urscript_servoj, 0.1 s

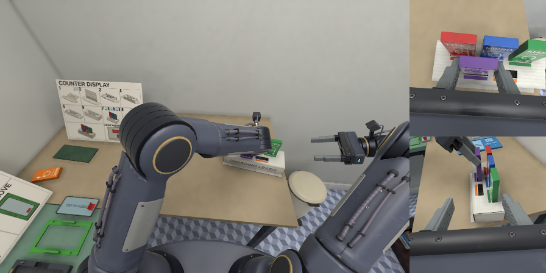R joints 24 37 -36 73 -123 -108 -137, 451 -397 983, 23 89 -39, 97 -25 0, 76. L joints -53 51 -6 87 -54 36 73, 507 -172 935, 60 -14 -79, -23 -97 0, 52. Torso joints 454. Base. Head 2 47. Camera 52 0 1467, 68 2 -73, 3 -100 0
servoj([0.4274, 0.6411, -0.6213, 1.2763, -2.1536, -1.8924, -2.3830]) # right
rq_move(79) # right
servoj([-0.9247, 0.8889, -0.1084, 1.5139, -0.9424, 0.6277, 1.2790]) # left
rq_move(134) # left
set_torso([0.454])
set_base([0.000, 0.000, 0.0000])
set_head([0.0302, 0.8217])

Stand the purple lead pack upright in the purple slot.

servoj([-0.9262, 0.8937, -0.1125, 1.5166, -0.9459, 0.6211, 1.2860]) # left
rq_move(148) # left
